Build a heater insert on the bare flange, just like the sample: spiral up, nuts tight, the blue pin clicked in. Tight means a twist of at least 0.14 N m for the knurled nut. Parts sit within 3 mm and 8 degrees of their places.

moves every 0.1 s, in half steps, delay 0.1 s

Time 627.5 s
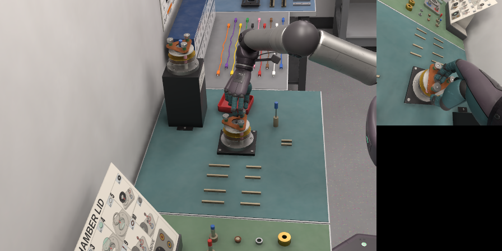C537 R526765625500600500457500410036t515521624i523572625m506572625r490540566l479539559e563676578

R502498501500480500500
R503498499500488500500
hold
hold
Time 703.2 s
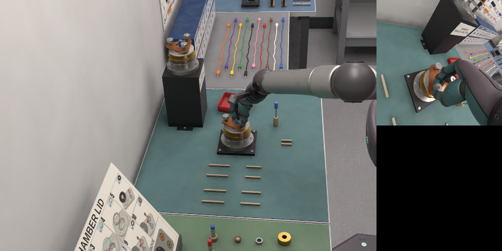C537 R522765609499600500450499587011t515533624i523557625m506561625r490543556l478542551e585676520

R506498502501524498500
R506498502501526498500
R506498502501528498500
R506500502500528500500
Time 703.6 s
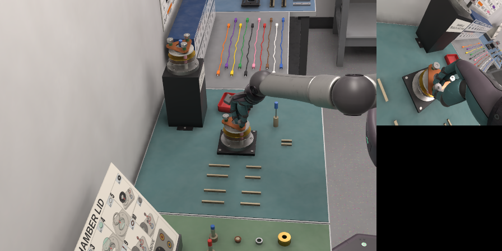C537 R522765609499600501463499593011t514533624i523557625m506562625r490543556l478542551e584686515

R505498504498526499500e491552484
R505498504498526499500i498490496e491548488
R505498504498526499500
R505498504501528498500
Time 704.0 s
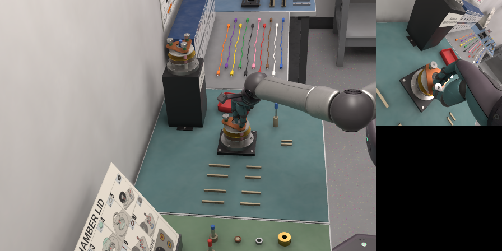C537 R522765609499600500478499597011t512533623i524557625m506562625r490543556l478542551e583694513

R505498504501528498500
R507498505501528498500t509527489
R508498503500528500500
R508498503498528499500t512527489i498491496
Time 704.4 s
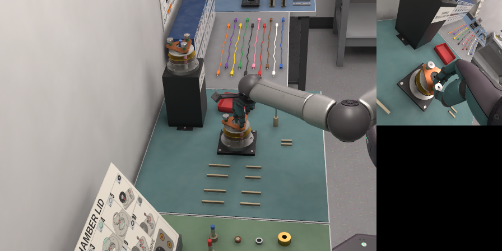C537 R522765609499600501494499600010t510533623i524556624m506562625r490543556l478542551e581700512

R508498503498528499500
R504498501500498500500
hold
Rt515527488m499483492
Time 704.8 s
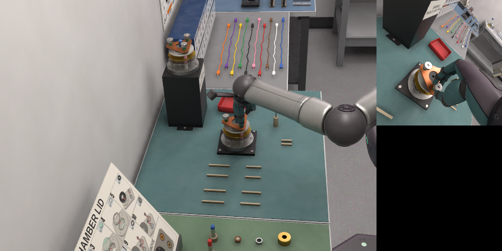C537 R522765609499600501501499600010t510534623i525555624m506562625r490543556l478542551e581700512

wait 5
Rt515527488
hold
hold
hold
Rt516527488i497490496
hold
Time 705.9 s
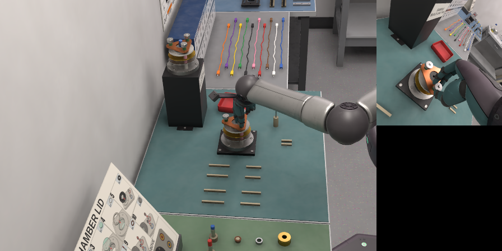C537 R522765609499600501498499600010t512534623i525556624m505562625r490543556l478542551e581700512

hold
Rt510527488i496488495m500481491
Rt492514494i497489496m500485493
hold
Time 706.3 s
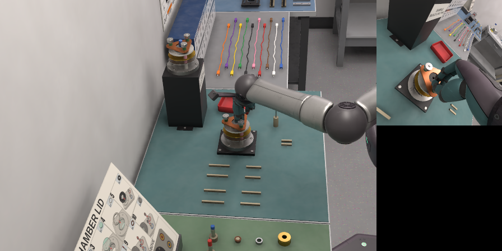C537 R522765610499600501499499600000t527550618i523554624m505557624r490543556l478542551e581700513

Rt492511495i498488496m501487494
Rt492512494i498487495
Ri497487495m500486493
R503500492t493509496i497490496m499488494
R500500494t491493502i499502499m499499498r500498504l501498502
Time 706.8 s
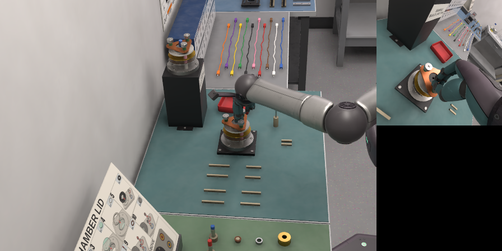C537 R522765610499600502499498600000t527550618i523554625m506558625r490543556l478542551e581700513

R498498493t490475506i502516501m500512500r501496506l500499504
Rt489468506i502521501m500516500r500498505l501498505
R502494494t487465506i501516501m500516501r500500503l500499504
R503490497t489473501i499507500m500508500r500500502l500500502
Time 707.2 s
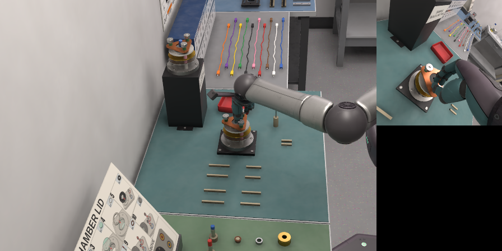C537 R521764609499600501499499600027t519528624i525570625m506571625r490540562l479540555e581700512

R502488501t497493500i499502500m500502500r500500502l500500502
Rt501502500m500499500r500500502
Rt502506500r500500502l500500502
Rr500500502
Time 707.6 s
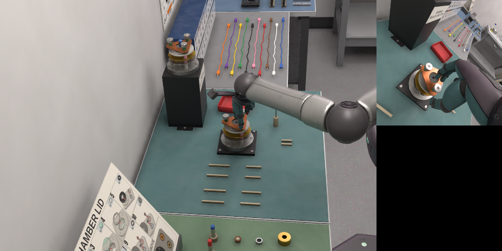C537 R521763609499600501499499600043t514516624i524574625m506575625r490540564l478539558e581699513

Rt501502500
Rl501499501
R504496501500498500500
R504490501500496500500
R502482501500490500500
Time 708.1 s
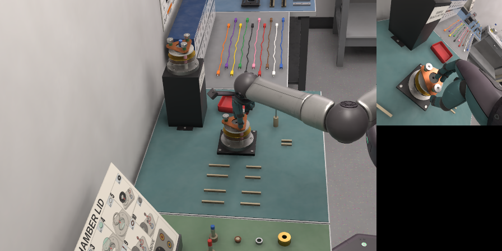C537 R521762609499600501498499600040t515519624i524574625m506575625r490540566l479539560e581699513

R501474503500484500500
R504472506500478500500e513466500
R512472509499472502500e515456501
R517478512499468502500e517446506
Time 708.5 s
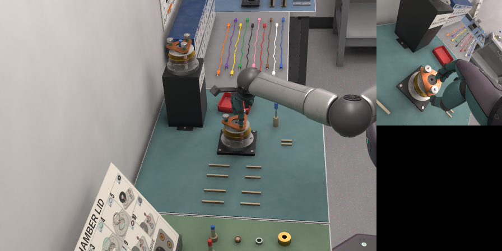C537 R522758609499600501485499599040t515519624i524574625m506575625r490540566l479539560e583693513

R523484519500462500500
R528490523500460500500
R533494527500458500500
R535496528500458500500
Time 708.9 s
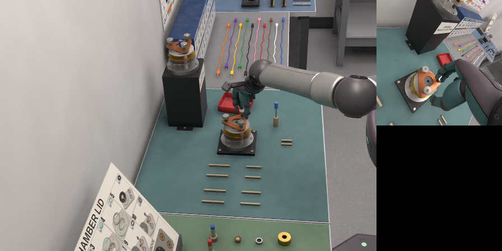C537 R526756613499600500462499593040t515519624i524574625m506575625r490540566l479539560e586678518

R535496526500458500500
R535496526500458500500
R535496526500458500500e541372626
R535496528500456500500e549376652
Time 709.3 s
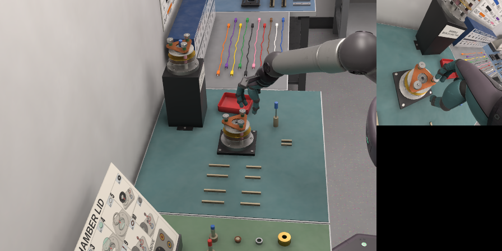C537 R532756617499600500440500580040t515519624i524574625m506575625r490540566l479539560e591656535

R535496528499456502500e561388671
R533494527499456502500e571408673
R533492527502456501500e570434653
R531490526502456501500e556460616
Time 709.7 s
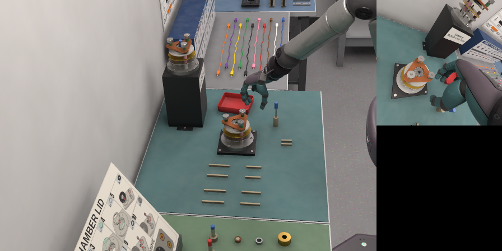C537 R537755622499600499421500561040t515519624i524574625m506575625r490540566l479539560e602639565

R531494526502456501500e534480576
R531498526502456501500
R531502526502456501500
R533504527500456500500
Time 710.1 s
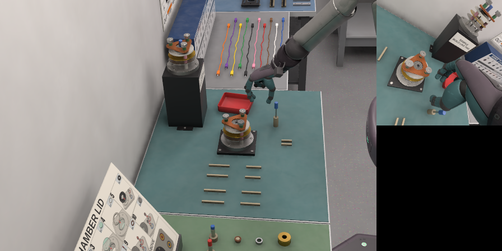C537 R542755626499600500408499538040t515519624i524574625m506575625r490540566l479539560e606636576

R533508527500456500500
R531508526498458499500
R529510525498458499500
R529508525500458500500
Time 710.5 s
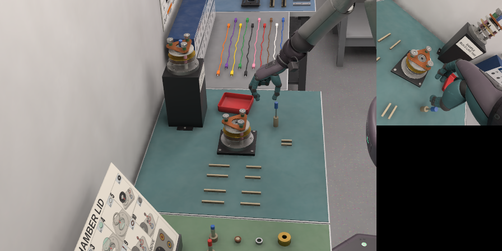C537 R547756631499600499401499512040t515519624i524574625m506575625r490540566l479539560e603638582

R531510526499458502500
R531508526499456502500
R533510527498456499500
R529508525500460500500
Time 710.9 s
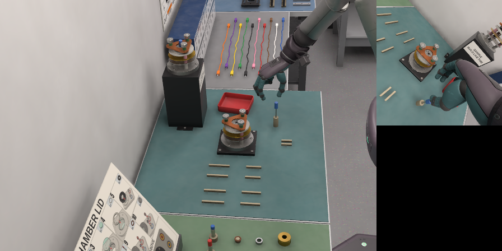C537 R552758636499600499401499486040t515519624i524574625m506575625r490540566l479539560e599641589

R528508523500464500500
R522506516500472500500
R516504510498480499500
R509502505
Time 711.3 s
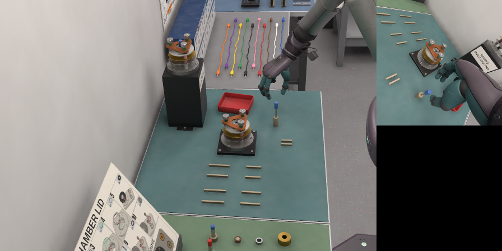C537 R556759639499600499406499467040t515519624i524574625m506575625r490540566l479539560e597644595

R506500502500496500500
hold
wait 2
Rt500499500i500502500m500499500
Rt500493502i498509502m499491497
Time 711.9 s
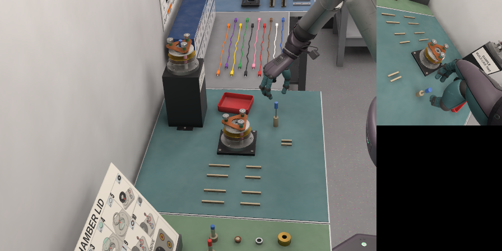C537 R557760639499600499406499466040t515519624i524575625m506574625r490540566l479539560e597644595

Rt500482502i496518502m499475479
Rt500475500i493525499m500471459
Rt500477497i494521496m501480459
Ri495513497
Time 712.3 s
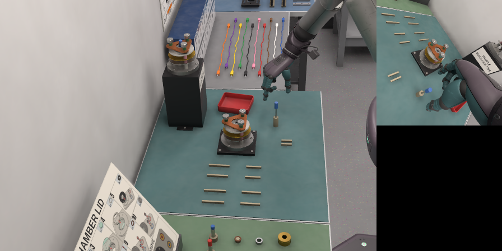C537 R557760639499600499406499466063t515495625i517601626m506544587r490540566l479539560e597644595

Rt500493498i498505498m501500488
Rm500500495
Rm500500497
hold
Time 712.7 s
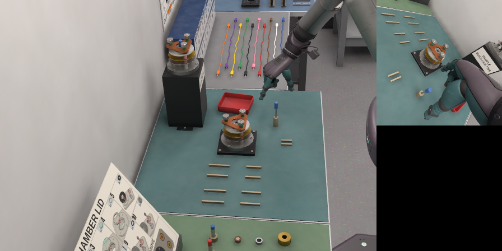C537 R557760639499600499406499466072t515488623i515606623m506543574r490540566l479539560e597644595

Rm500500499
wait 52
Rt501501500i500497501
R500502500t500512502i499482502
R500506500t500513502i500482502e489506500
R500512500t500515501i500486501
R502518501t500511500i500490500
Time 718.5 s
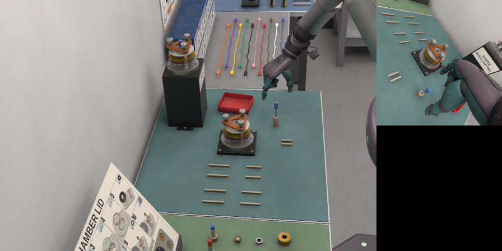C537 R556760639500600499406499466052t515499625i515589626m506543574r490540566l479539560e596645595

R503522499t500509500i500490500
R503526499t500510500i500490500
R503526499t500510500i500489500
R501526498t500509500
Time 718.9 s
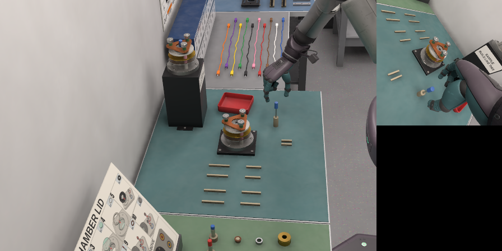C537 R556764639500600499406499466034t515511625i515577626m506543574r490540566l479539560e593647598

R501524498t500509500i500493500
R500522500t500509500
R502518501t501505499i501490498m500500499
R502512501t500504499i500498499m500501500
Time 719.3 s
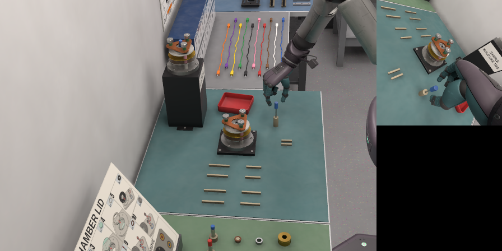C537 R556769639500600499406499466019t515522625i515569626m506543574r490540566l479539560e591649600

hold
R503502499m500500501
hold
hold
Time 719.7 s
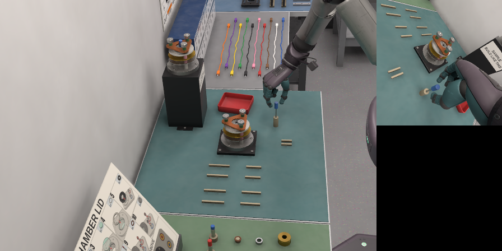C537 R556770639499600499406499466015t515525624i515568625m506544575r490540566l479539560e591650600

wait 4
R501498498
hold
hold
Rt500504500i500497500
hold
Ri500497500
Rt500503500i500497500
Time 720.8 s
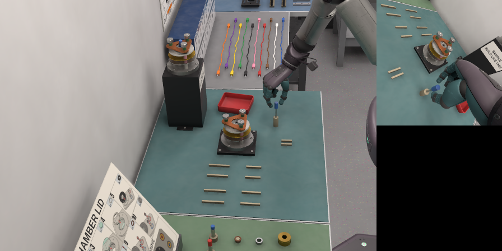C537 R556770639499600499406499466010t515529624i515565625m506543575r490540566l479539560e591650600

Rt500503500i500497500
Ri500497500
Rt500503500i500496500
Rt499503500
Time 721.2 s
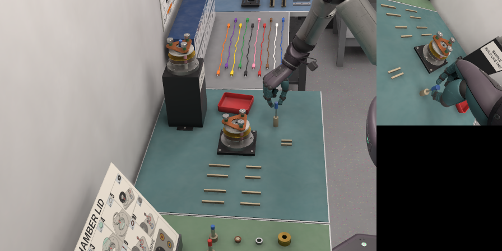C537 R556770639499600499406499466006t516532624i516562625m506543575r490540566l479539560e591650600

Ri500496500
Rt500503500i501496500
Rt500501500i500498500
Rt501504499i501496499m500500499
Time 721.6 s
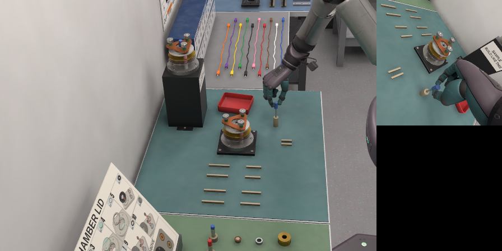C537 R556770639499600499406499466003t515533624i516559626m506543575r490540566l479539560e591649600

Rt501509497i501491497m500500497r500500497l500500498
Rt501514495i502487495l501500497
Rt501513496m500500497r500500497
Rt501513496i502487495m500500497r500500497l501501497
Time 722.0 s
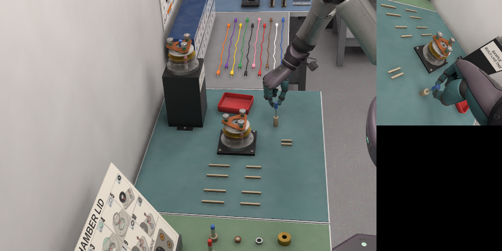C537 R556770639499600499406499466001t515535624i516558625m506544572r490540563l479539557e591650600

Rm500500497r500500497
Rm500500497r500500497l500500498
Rm500500497r500500497l500500498
hold
R502498501m500500497r500501498l500501498
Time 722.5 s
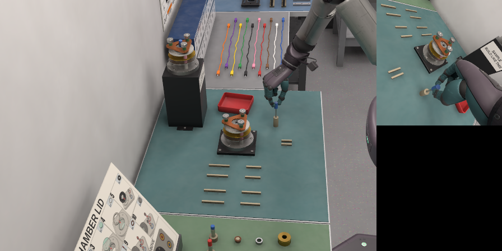C537 R556770639499600499406499466001t515535624i516557625m507544567r490540559l479539553e591650600

R502494501
R502490501m500500497r500501498
R503486499l500501499
R503486499
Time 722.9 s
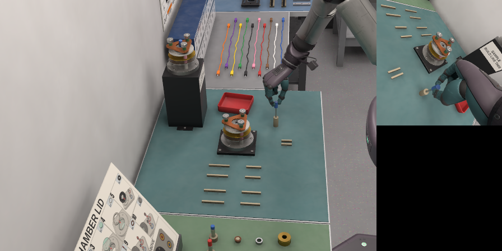C537 R556769639499600499406499466001t515535624i516557625m507544564r491541557l479540552e592649600

R503486499m500501498r499501499
R503486499
R502484501
R502484501r500502499l500501499
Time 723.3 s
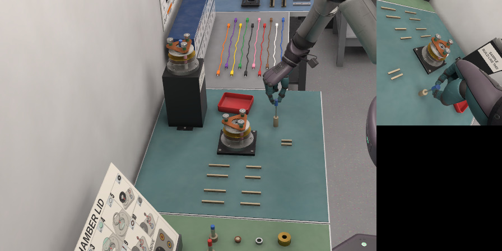C537 R556767639499600499406499466001t515535624i516557625m507545562r490542556l478541551e593648598

R502484501
R503486499
R501486498
R501486498
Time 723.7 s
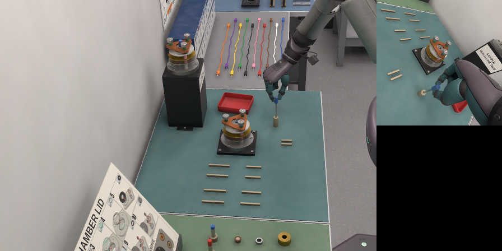C537 R556764639499600499406499466001t515535624i516557625m507545562r490543556l478542551e594646597

R501484498
R502484501
R502484501e502496490
R502484501
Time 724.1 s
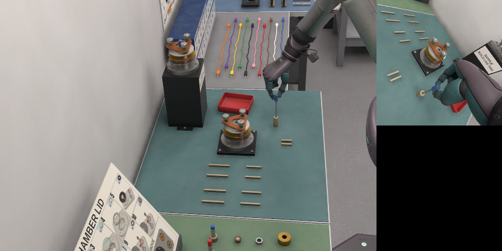C537 R556762639499600499406499466001t515535624i516557625m507545562r490543555l478542551e595645596

R503484499
R503484499
R503486499
R502486501
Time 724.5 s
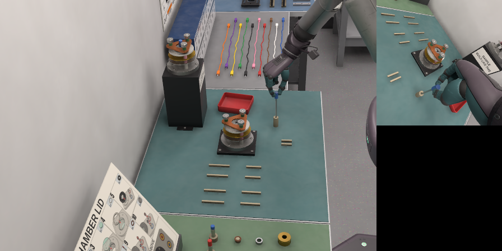C537 R556759639499600499406499466001t515535624i516557625m507545562r490543555l478542551e596644594

R502484501
R502484501
R501488498
hold
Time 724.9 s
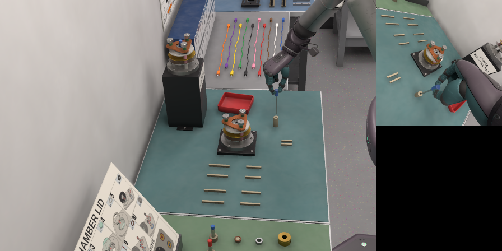C537 R556757639499600499406499466001t515535624i516557625m507545562r490543555l478542551e598643594

hold
hold
R502490501t502514496
R501480498
R495464496
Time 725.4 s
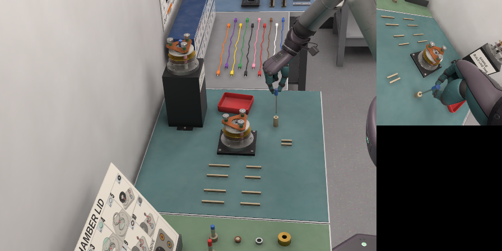C537 R556755639499600499406499466001t515535624i516557625m507545562r490543555l478542551e599642593

R490450492
R480442486499500502500
R471438479
R463436474497500501500
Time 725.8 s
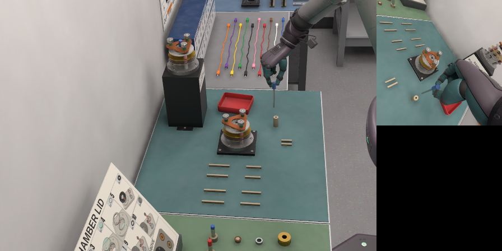C537 R553746637499600499406498466001t515535624i516558625m507545562r490543555l478542551e603639588

R457438472497500501500
R452446470497500503500
R446458467e503494474
R441474464
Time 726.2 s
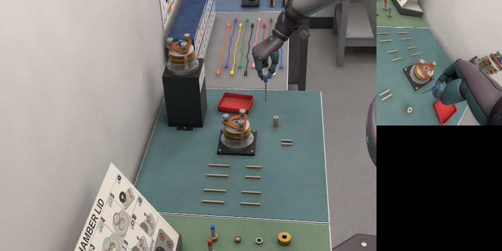C537 R544736632498600497406497466001t515535624i516558625m507545562r490543555l478542551e607637583

R435486461
R432494458
R432496458
R436498460
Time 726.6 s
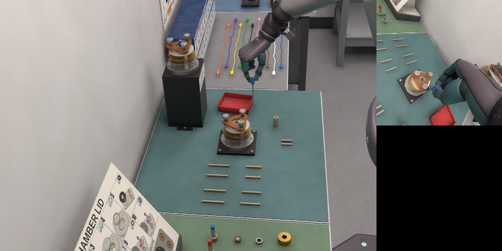C537 R532735625498600497406497466001t515535624i516558625m507545562r490543555l478542551e604638580

R441502464
R452510470
R462516476
R476522485
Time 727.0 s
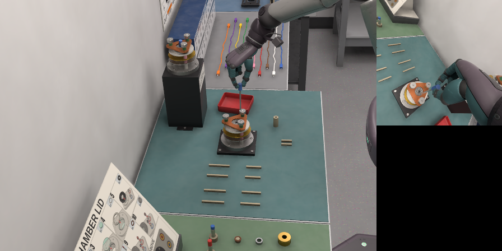C537 R522736619498600497406497466001t515535624i516558625m507545562r490543555l478542551e600639579

R485528488
R493532495
R499532497
R502528501
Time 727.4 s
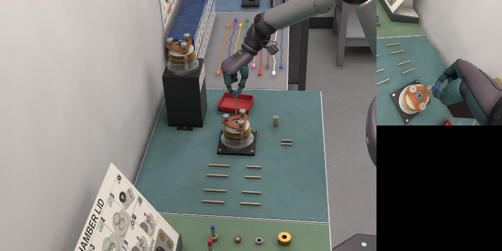C537 R520742617498600497406497466001t515535624i516558625m507545562r490543555l478542551e596641580

R502522501
R504516501
hold
hold
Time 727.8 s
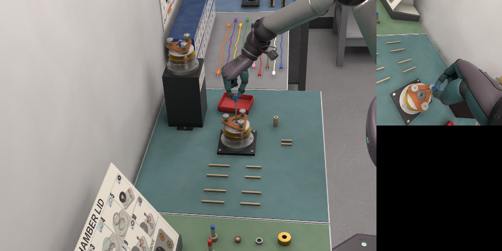C537 R520745617498600497406497466001t515535624i516558625m507545562r490543555l478542551e595642581

hold
R502500501
R502500501502500501500
R502502501e494504494
R502502501503500499500
R502504501
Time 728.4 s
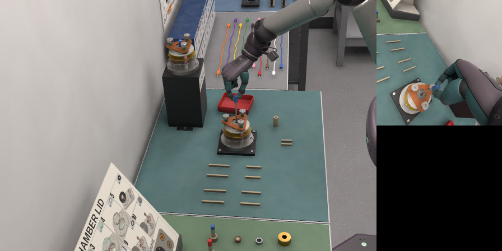C537 R520745617497600498406497466001t515535624i516558625m507545562r490543555l478542551e594643580

R502504501503500499500
hold
hold
hold
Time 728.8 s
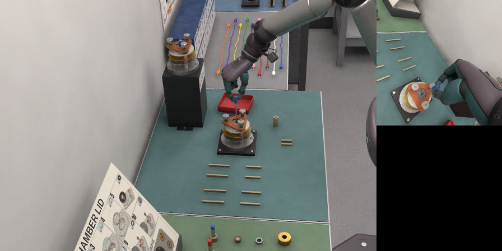C537 R520746618498600499406498466001t515535624i516558625m507545562r490543555l478542551e594643580

hold
R502500501
Rt503514496i502488496
R504502501
R504502501
R502504501
